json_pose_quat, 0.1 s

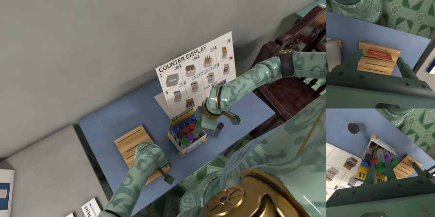R 312 21 182, 12 12 -99, -71 70 0, 25. L 285 263 81, -2 1 -100, 0 100 1, 97. Base. Camera 103 323 893, 43 -27 -86, -56 -83 -2
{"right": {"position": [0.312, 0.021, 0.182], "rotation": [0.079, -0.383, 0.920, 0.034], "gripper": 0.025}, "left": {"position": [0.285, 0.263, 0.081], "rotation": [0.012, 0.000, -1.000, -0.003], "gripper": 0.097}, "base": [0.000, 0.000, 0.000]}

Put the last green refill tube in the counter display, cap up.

{"right": {"position": [0.311, 0.021, 0.179], "gripper": 0.000}}
